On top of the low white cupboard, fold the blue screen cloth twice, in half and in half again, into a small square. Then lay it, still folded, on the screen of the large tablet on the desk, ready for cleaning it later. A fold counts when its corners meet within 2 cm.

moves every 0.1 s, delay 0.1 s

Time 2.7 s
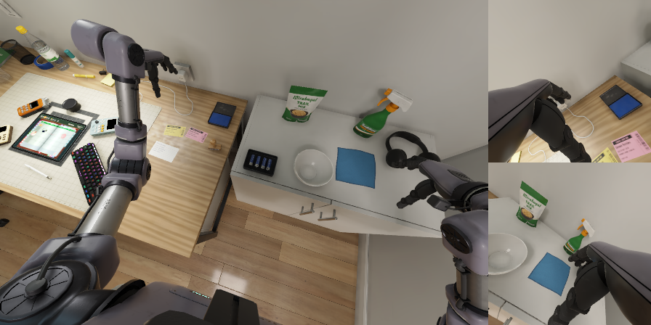C569 R611614278500600500529500596096t515488623i526605624m505606625r484606622l460602603e620616191 L434614371500600500471500404096t515512623i526395624m505394625r484394622l460398603e419620290

hold
R500498500 L500498500
R500493500e500493500 L500493500e500493500
R500487500e500486499 L500487500e500486499
R500481500e500481500 L500481500e500481500
R500476500e501479502 L500477500e501478502
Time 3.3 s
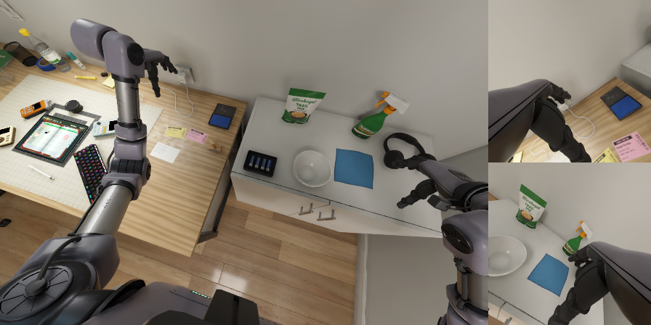C569 R611613278500600500529500596096t515488623i526605624m505606625r484606622l460602603e621616191 L434613371500600500471500404096t515512623i526395624m505394625r484394622l460398603e419620290

R500474500e501478503 L500475500e501477502
R500478500e500479501 L500477500e500478501
R500481500e500481500 L500480500e500480500
R500481500e500481500 L500481500e500480500
R500480500e500480500 L500480500e500480500
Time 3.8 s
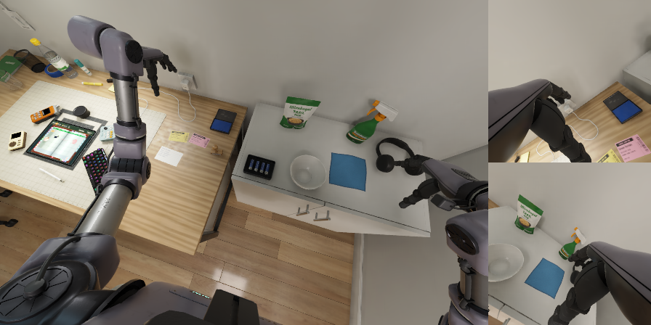C569 R611612278500600500529500596096t515488623i526605624m505606625r484606622l460602603e621615192 L434612371500600500471500404096t515512623i526395624m505394625r484394622l460398603e419620291

R500480500e500480500 L500480500e500480500
R500481500e500481500 L500481500e500481500
R500482500e500481500 L500481500e500481500
R500481500e500481500 L500480500e500480500
R500481500e500481500 L500481500e500481500
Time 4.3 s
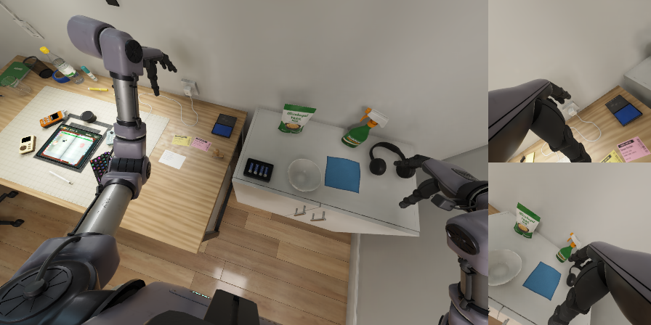C569 R611612278500600500529500596096t515488623i526605624m505606625r484606622l460602603e621615192 L434612371500600500471500404096t515512623i526395624m505394625r484394622l460398603e419619291

R500481500e500481500 L500481500e500481500
R500482500e500482499 L500483500e500482499
R500485500e499483498 L500486500e499483498
R500491500e498487497 L500491500e499488497
hold
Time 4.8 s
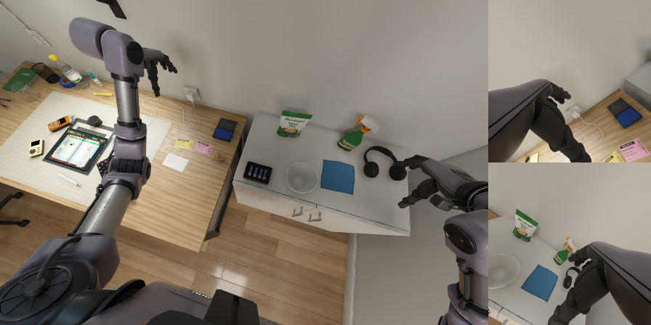C569 R611613278500600500529500596096t515488623i526605624m505606625r484606622l460602603e620616191 L434614371500600500471500404096t515512623i526395624m505394625r484394622l460398603e419620290

hold
hold
hold
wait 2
Rm500487500r500495501
Rm500461491r502472499l503485506
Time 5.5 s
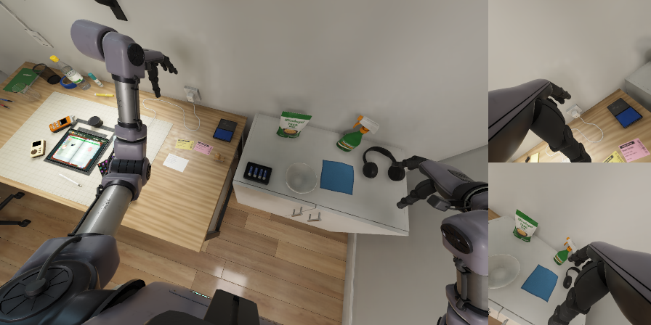C569 R611614278500600500529500596096t515488623i526605624m505606625r484606622l460602603e620616191 L434614371500600500471500404096t515512623i526395624m505394625r484394622l460398603e419620290

Rm500443468r505440477l510455501
Ri500499500m500452453r504441451l513437477
Rm500476459r502465451l509453453
Rm500494478r500491467l504479459
Ri500501500r500499487l500498479
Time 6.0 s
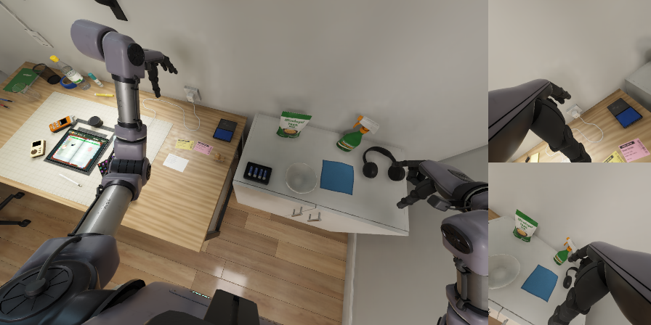C569 R611614278500600500529500596071t515488623i526604625m505544578r489540575l473536574e620616191 L434614371500600500471500404096t515512623i526395624m505394625r484394622l460398603e419620290

Rr500500494l500499494
Rl500501496
Lm500513500r500505501
Lm500539491r502528499l503515506
Lm500557468r505560477l510546501
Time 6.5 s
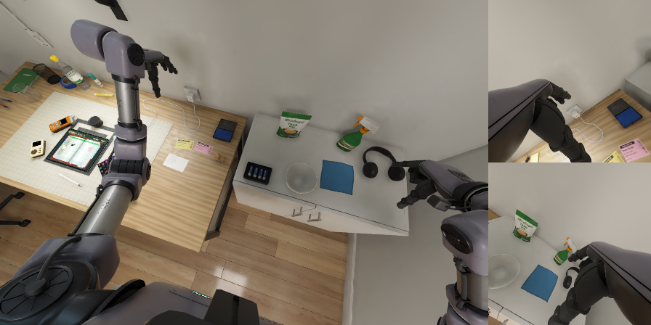C569 R611614278500600500529500596072t515488623i526605625m505544575r489540566l473537560e620616191 L434614371500600500471500404096t515512623i526395624m505401625r484397622l460398603e419620290

Li500501500m500548453r504559452l513563477
Lm500524459r502535451l509547453
Lr500509466
Ll500502479
Lr500500494l500501494
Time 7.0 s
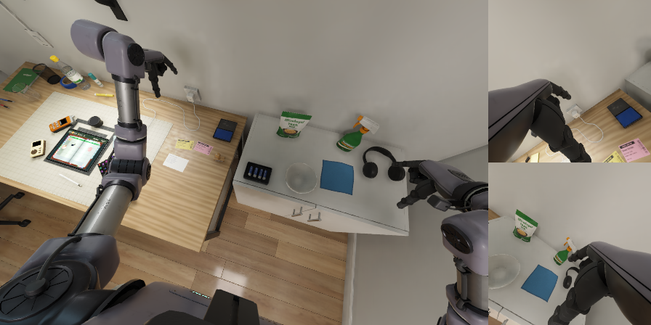C569 R611614278500600500529500596072t515488623i526605625m505544575r489540566l473537560e620616191 L434614371500600500471500404071t515512623i526396624m505456575r489460570l473463564e419620290

R502506501500499500500t500503501i500497501 L504505496500502500500t500498501i499507501l500500496
R508521503500495500500t500506501i499494501 L515517486498506498500t500494501i499510501l500499497
R513533504500492500500t500509501i499491501 L525528476497509497500t500491501i499512501
R516537504500491500500t500510500i499490500 L528532472497511497500t500489501i499511500
R515537505501492500500t500510500i499490500 L527531473497511497500t500489501i499511500
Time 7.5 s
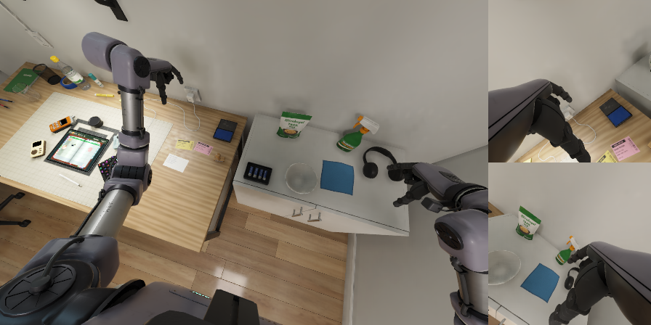C569 R615623279500600499521500598060t515495624i525597626m505544575r489540566l473537560e622613182 L441622364502600497461498408060t515506624i525407626m505456575r489460566l473463560e418628283

R514538506501492500500t500511500i499490500 L527531474497511497500i499511500
R514537505500491500500t500511500i499489500 L527531474497511497500t500496498i499511500
R515537505500491500500t500512500i499489500 L527531474497511497500t500494499i499511500
R515538505501491500500t500512500i499489500 L527531474497511497500t500491500i500505500
R515538505501492500500t500502500i500496500 L527531474497511497500t500490500i500505500
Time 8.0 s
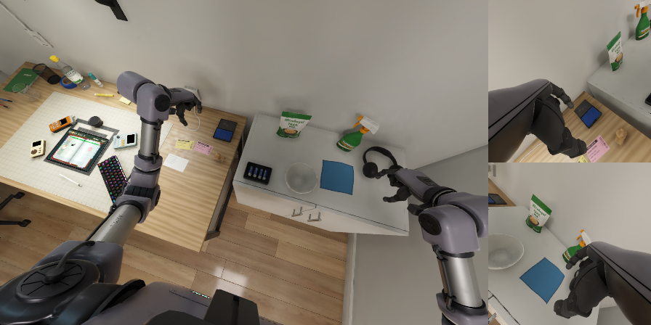C569 R624644282500600500505500600035t515512624i524580626m505544575r489540566l473537560e616620180 L456639349506599491443496418038t515494624i523424626m505456575r489460566l473463560e424640271

R515537505500492500500t500508500i499491499m500500498r500500499l500500498 L528531473497511497500t500489500
R514536505500492500500t500498500i500498500m500500499r500499500l500500499 L528531474497510497500t500491500
R515536505500492499500t500502500i500496500r500500501 L527531475497510497500t500497500i499507499m500500499l500500499
R515537505500491499500t500503500m500500501r500500501l500500501 L527531474497511497500t500502500i500501500l500500499
R514537505501491500500t500510499i499490498m500500499r500501499l500500499 L527531473497511497500t500499500i500499500l500499500
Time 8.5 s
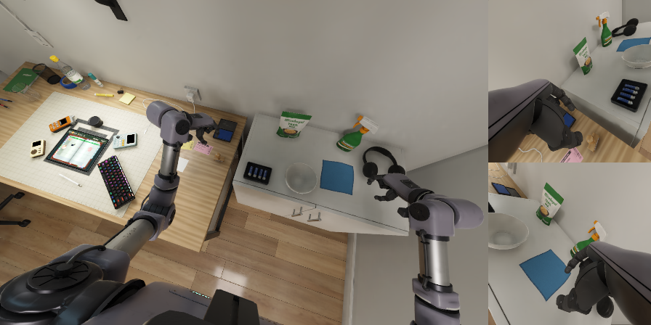C569 R632665285500600500488500599027t515516624i523573626m505544574r489540566l473537559e609630187 L472657334509598485427496432023t515482624i523430625m505456574r489460566l473463559e436649257

R515536505501492500500t499500500i500499500m500500501r500500499l500500501 L527531474497511497500t500497500l500500501
R514534504500493499500t500501500i500502500 L525528476497510497500
R509525504500494499500t500498500m500500501r500500501l500500501 L519520482498507498500
R505515503500496499500 L511512489498504499500
R503506501 L505506495
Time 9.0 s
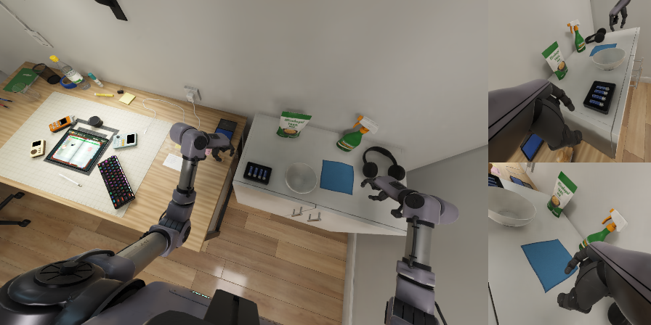C569 R638682287500600500475500597023t515520624i523572625m505544574r489540566l473537560e605634195 L484670322510597479416497445023t515480624i523428626m505456574r489460566l473462560e447652247

R501501500500500500500
hold
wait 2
R498500501 B500499498
R495500503500499500500 B501499496
R493500505 B502498494
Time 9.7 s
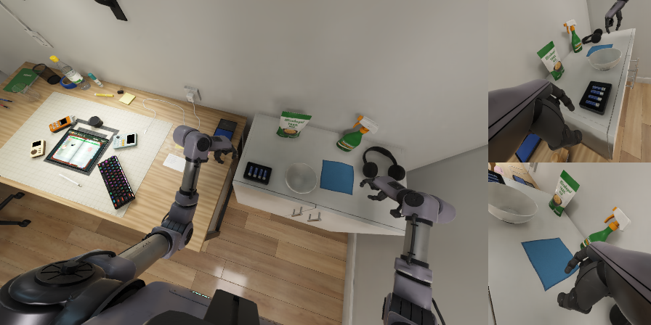C569 R638683288500600500474500597023t515520624i523573625m505544574r489540566l473537560e605634196 L485671321510597478416496446023t515480624i523428626m505456574r489460566l473462560e447652247

R491499508500498500500 B503497492
R489499509500498500500 B503496490
R488500510500498500500 B503495489
R485501511500497500500 L500500500 B504495487
R483500513500497500500 B504494485
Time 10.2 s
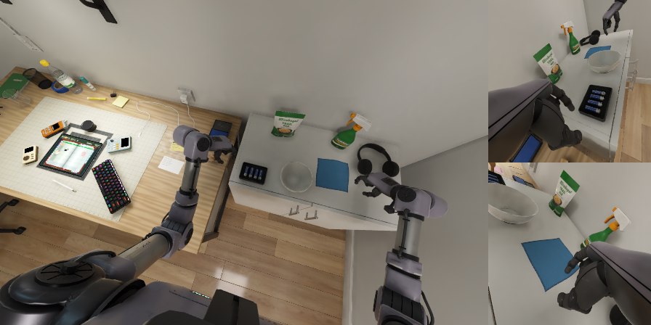C569 R632683292500600500471500596023t515520624i523573625m505544574r489540566l473537560e601637200 L485671321510597478416496446023t515480624i523428626m505456574r489460566l473462560e447652247

R480499515500496500500 B505493483
R479500514500496500500 B505493481
R478500514500496500500 B506493480
R475500516500496500500 B506492479
R474500517500496500500 B506491478
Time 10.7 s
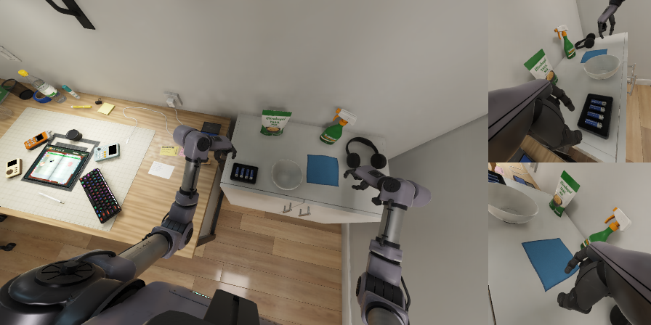C569 R621683300500600500464500593023t515520624i523573625m505544574r489540566l473537560e593641208 L485671321510597478416496446023t515480624i523428626m505456574r489460566l473462560e448652247

R474500516500495500500 B506491477
R473500515500495500500 B507491478
R470500516500495500500 B507491477
R470500516500495500500 B507491476
R472500514500496500500 B506491476
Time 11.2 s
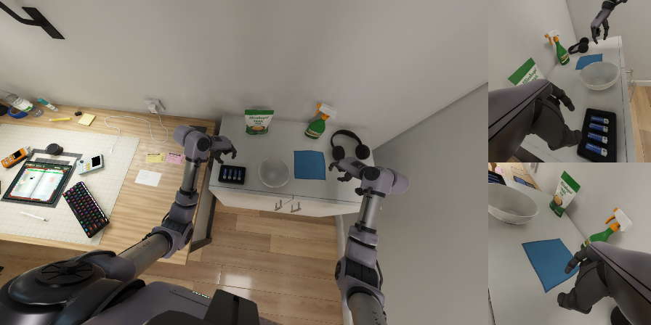C569 R605683309500600501455499589023t515520624i523573625m505544574r489540566l473537560e581645218 L485671321510597478416496446023t515480624i523428626m505456574r489460566l473462560e448652247

R471500513499495500500 B506491477
R471500513500495500500 B507491477
R472500513500496500500 B507491478
R473500511500496500500 B506491479
R473500510500496500500 B506492479
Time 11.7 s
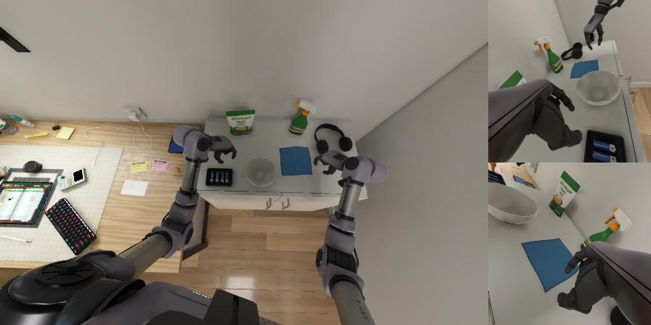C569 R590682316500600500448500585023t515520624i523573625m505544574r489540566l473537560e569646226 L485671321510597478416496446023t515480624i523428626m505456574r489460566l473462560e448652247

R475500509500496500500 B505493480
R476500509500496500500 B505493482
R478500507500496500500 B505493484
R480500506500497500500 B505494485
R483499506500498500500 B504495486
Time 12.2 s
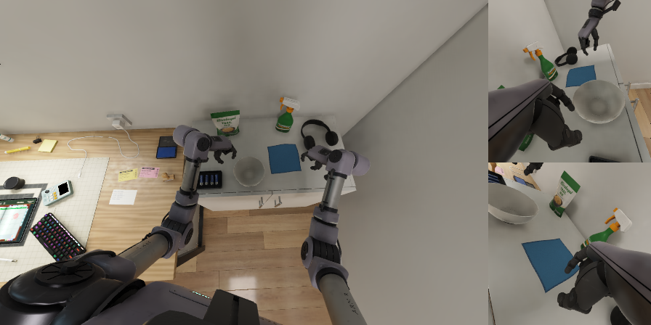C569 R577683321500600500442500581023t515520624i523573625m505544574r489540566l473537560e559645231 L485671321510597478416496446023t515480624i523428626m505456574r489460566l473462560e447652247

R485500505499498500500 B503496489
R487501503499498500500 B502496491
R491500502500498500500 B502497493
R493500502 B502498494
R495500502
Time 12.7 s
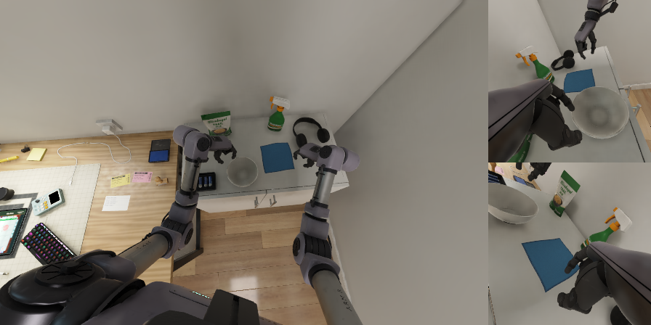C569 R570682323500600500439500579023t515520624i523573625m505544574r489540566l473537560e554644234 L485671321510597478416496446023t515480624i523428626m505456574r489460566l473462560e447652247

hold
hold
hold
hold
R491512504
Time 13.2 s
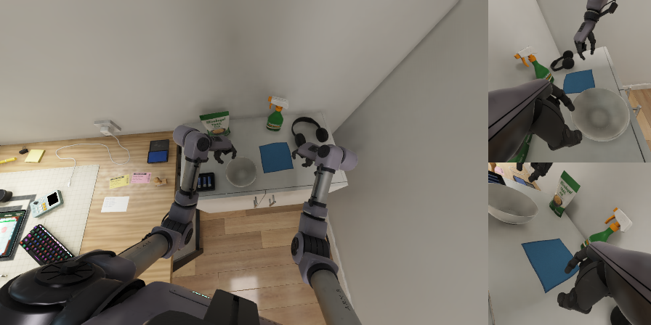C569 R569682323500600500439500579023t515520624i523573625m505544574r489540566l473537560e553644234 L485671321510597478416496446023t515480624i523428626m505456574r489460566l473462560e447652247

R483525508
R482532508
R487532506
R494525503
R498517501
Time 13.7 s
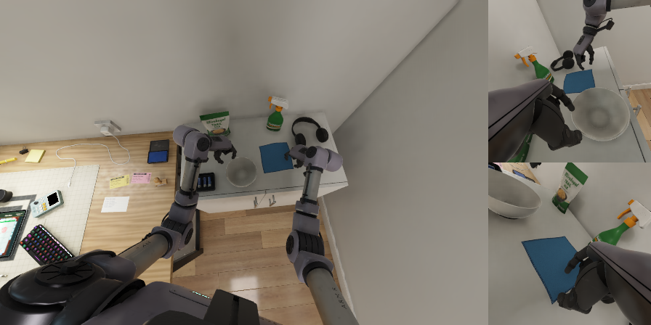C569 R562697326500600499439500579023t515520624i523573625m505544574r489540566l473537560e549644236 L485671321510597478416496446023t515480624i523428626m505456574r489460566l473462560e447652247

R500508500
hold
hold
hold
R500501500
R500502500
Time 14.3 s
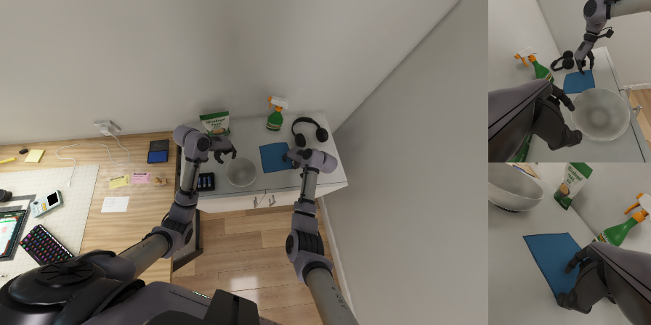C569 R562700327500600500439500579023t515520624i523573625m505544574r489540566l473537560e549644235 L485671321510597478416496446023t515480624i523428626m505456574r489460566l473462560e447652247

R500503500
R500503500
R500503500
R501503500
R501503500
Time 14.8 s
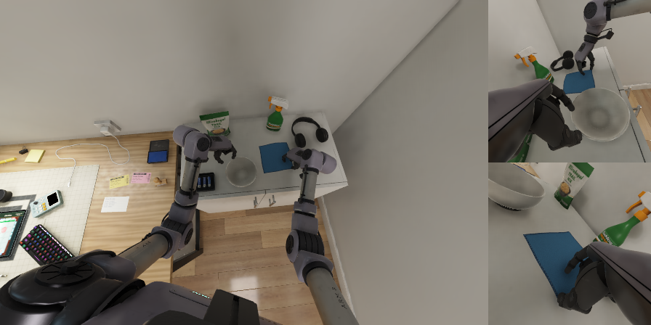C569 R562701326500600500439500579023t515520624i523573625m505544574r489540566l473537560e549643236 L485671321510597478416496446023t515480624i523428626m505456574r489460566l473462560e447652247

R500504500
hold
Rt500500501
Rt500503501i500498501
R499503498t500503500i500498500m500500499r500500499
Rt500509499i499492499m500500497r500500497l500500498
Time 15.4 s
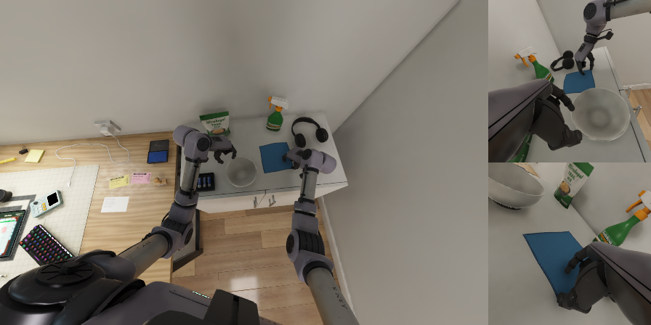C569 R562701327500600500439500579022t516521625i523572626m505544574r489540566l473537560e549643236 L485671321510597478416496446023t515480624i523428626m505456574r489460566l473462560e447652247

Rt500511498i499490498
R499503499499500500500i499491498m500500497r500500497l500500497
R499503499t500508498i499493498m500500497r500500497
R499503499t501506499m500500497l500500498
Ri500497500m500500497r500500497l500500498
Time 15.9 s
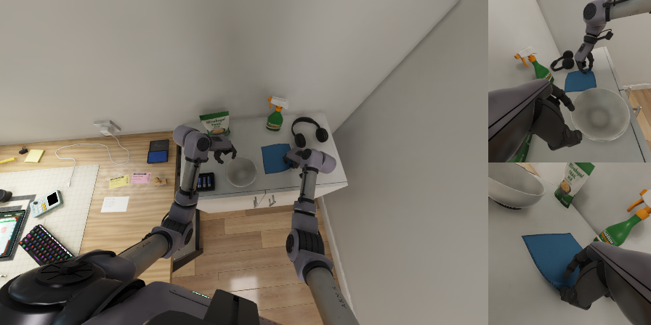C569 R562702327500600499439501579004t515532622i522560623m505544570r489540562l473538557e549643236 L485671321510597478416496446023t515480624i523428626m505456574r489460566l473462560e447652247

R500503499m500500497r500500497l500500498
Rt500502500i500498500m500500497l500500498
Rt500500501i500500501m500500497r500501497l500501498
Rt499499501i500502501
Rt500500501i500500501m500501499r500501499
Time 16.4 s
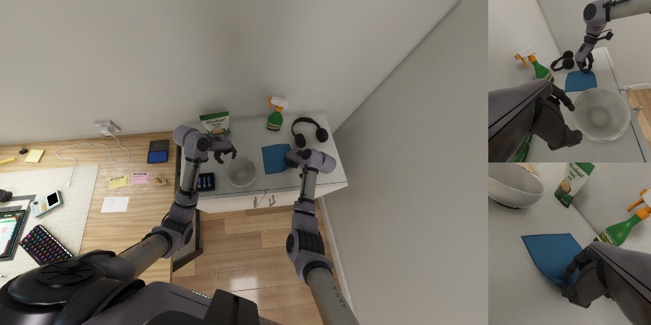C569 R562702327500600499439501579000t516536622i521557623m505544565r488541558l473538554e549643236 L485671321510597478416496446023t515480624i523428626m505456574r489460566l473462560e447652247

R499504499r500501500l500501499
Rt500503499i500497499
Rt500505499i500496499m500500499r500501499l500501499
R499503498i500496499l500501499
Rm500500498l500501499
Rt500502500l500501499
R500504499t500503499i500497499
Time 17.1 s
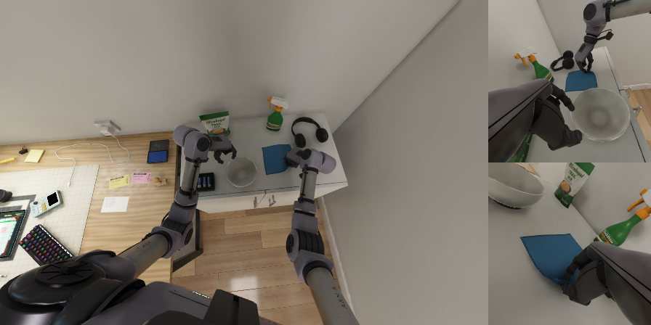C569 R562702327500600499439501579000t516540622i521554623m505545563r488543556l472540551e549643236 L485671321510597478416496446023t515480624i523428626m505456574r489460566l473462560e447652247

hold
hold
R499503498
hold
R499503498499500500500t500503500
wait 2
Ri500496499
Rt501503499
hold
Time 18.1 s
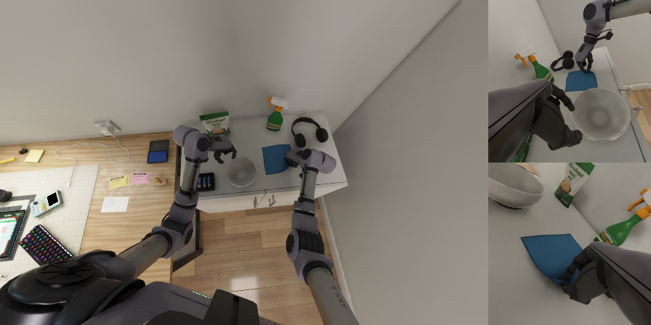C569 R562702327500600499439501579000t515540622i521554623m505545563r488543556l472541551e549643236 L485671321510597478416496446023t515480624i523428626m505456574r489460566l473462560e447652247

Rt501504499
R500503498i500496499
R502495493501501503500 L500502501500499500500
R504487486503502506500 L501503503501498501500
R506487483504504510500i500495498 L502504504502498501500
R507494484505505513500t501505498 L502504505502498501500
R506499484506505515500 L502505505501497501500
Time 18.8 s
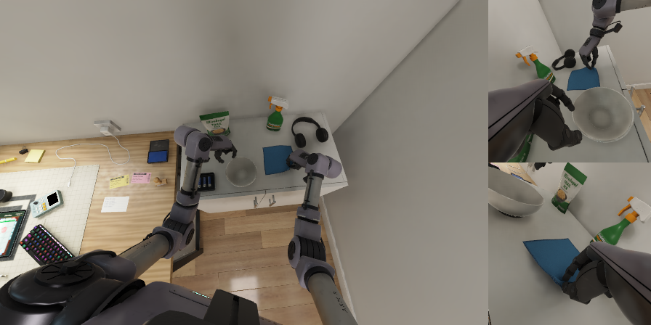C569 R564697321489599504443491582000t515540623i521553624m505545563r488543556l472541551e554648227 L485673323510597480417497444023t515480624i523428626m505456574r489460566l473462560e448652247

R506500484506505515500 L502504505501497501500
R506501484506505515500 L502504504502498500500
R506502485506505515500t501505499 L501504504502498500500
R506502485506505515500 L501505505501497501500
R506502485507505515500 L502504505501497501500
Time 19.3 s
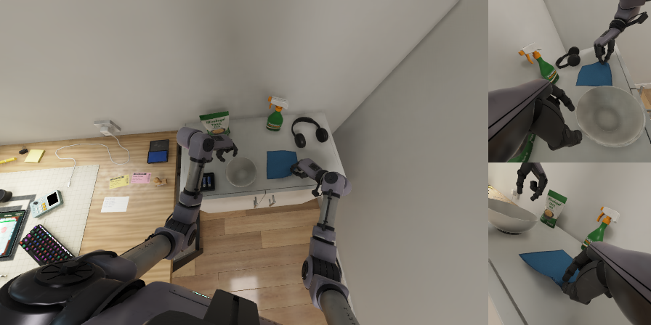C569 R566698313464592517457467584000t515540623i521553624m505545563r488543556l472541551e565651212 L486675326510598482420497440023t515480624i523428626m505456574r489460566l473462560e450652246

R506502485507505515500 L502504505502498501500
R506503485506505514500 L501504504502498501500
R505503488504504512500t501505498 L501503504501498501500
R503502492503502508500 L501502503
R501500497502501504500 L500501502501499500500
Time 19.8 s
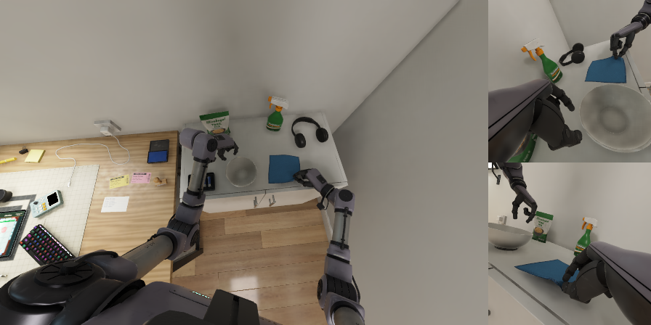C569 R568698306445578530474450583000t515540623i521553624m505545563r488543556l472541551e573651202 L487677328509598485423497436023t515480624i523428626m505456574r489460566l473462560e452652246

hold
L500500499500500500500
R500500500
hold
hold
hold
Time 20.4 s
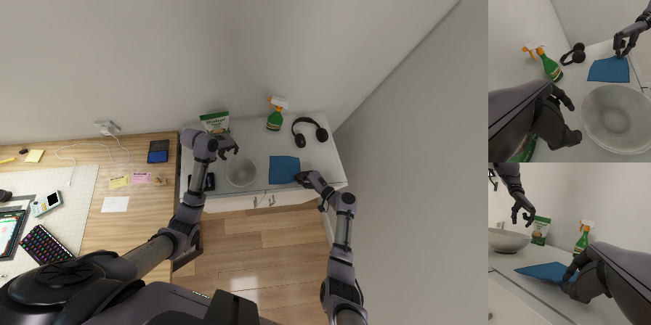C569 R568698306444577531475449582000t515540623i521553624m505545563r488543556l472541551e573651201 L487677328509598485423498436023t515480624i523428626m505456574r489460566l473462560e452652246

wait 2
R499500501 B500500499
R498500502 B500500498
R496500503500499500500 B500500496
R495500503500498500500 B500500494
R494500504500498500500 B500500491
R493500506500498500500 B500500490
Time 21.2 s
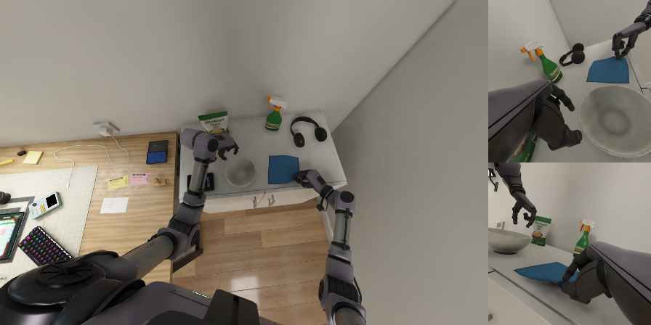C569 R566698307443576530474449582000t515540623i521553624m505545563r488543556l472541551e572651203 L487677328509599485423498436023t515480624i523428626m505456574r489460566l473462560e453652246

R491500506500498500500 B500500489
R489500507500497500500 B500500487
R489500508500497500500 B500500485
R488500509500497500500 B500500484
R486500508500496500500 B500500482
